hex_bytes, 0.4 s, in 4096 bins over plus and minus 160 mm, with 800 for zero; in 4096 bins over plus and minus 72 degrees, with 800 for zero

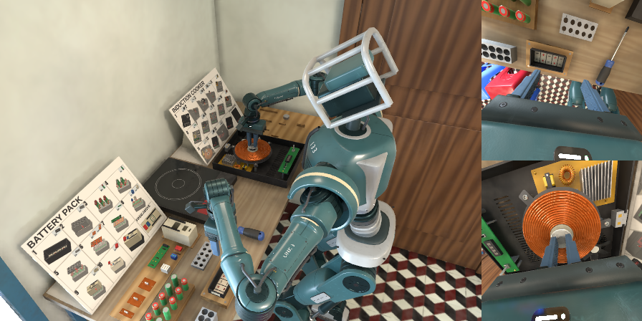R 12 968 1288, 0 100 0, -92 0 40, 16. L -91 885 698, 0 100 1, 40 -1 92, 80. Base. Camera 1856, -3 64 77, 100 4 0

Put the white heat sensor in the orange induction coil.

7FA802887800800800FFF80080080080080080045D800800800
